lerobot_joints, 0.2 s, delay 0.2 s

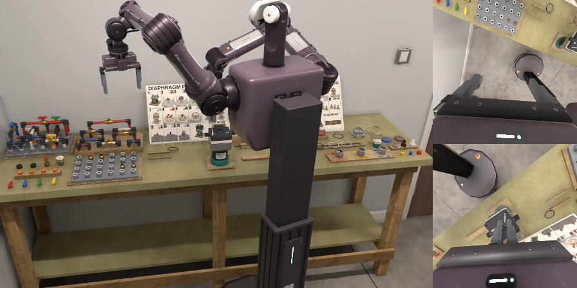R joints 117 -2 -112 97 -64 24 -125, 400 74 258, 0 0 -100, 71 70 0, 7. L joints 17 146 -11 107 -84 54 96, 313 467 497, 0 0 -100, 0 -100 0, 110. Torso joints 861. Base. Camera -1135 756 1064, 80 -36 -49, -41 -91 0
{"right_j1.pos": 117.3, "right_j2.pos": -1.8, "right_j3.pos": -112.0, "right_j4.pos": 97.4, "right_j5.pos": -63.9, "right_j6.pos": 24.0, "right_j7.pos": -125.3, "right_grip.pos": 6, "left_j1.pos": 16.8, "left_j2.pos": 146.0, "left_j3.pos": -11.1, "left_j4.pos": 107.3, "left_j5.pos": -83.7, "left_j6.pos": 54.2, "left_j7.pos": 96.0, "left_grip.pos": 100, "t1.pos": 860.8, "forward.pos": 0.0, "left.pos": 0.0, "turn_left.pos": 0.0}

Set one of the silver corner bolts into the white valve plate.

{"right_j1.pos": 116.2, "right_j2.pos": -2.0, "right_j3.pos": -112.7, "right_j4.pos": 97.5, "right_j5.pos": -63.3, "right_j6.pos": 22.8, "right_j7.pos": -125.1, "right_grip.pos": 0, "left_j1.pos": 16.8, "left_j2.pos": 146.0, "left_j3.pos": -11.1, "left_j4.pos": 107.4, "left_j5.pos": -83.7, "left_j6.pos": 54.2, "left_j7.pos": 96.0, "left_grip.pos": 100, "t1.pos": 860.8, "forward.pos": 0.0, "left.pos": -0.2, "turn_left.pos": 0.0}
